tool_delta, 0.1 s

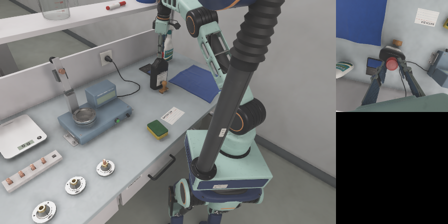R 6 512 1073, -1 100 2, -19 2 -98, 38. Camera 743, 6 67 74, 100 -9 0

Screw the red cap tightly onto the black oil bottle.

R499501519499500547491
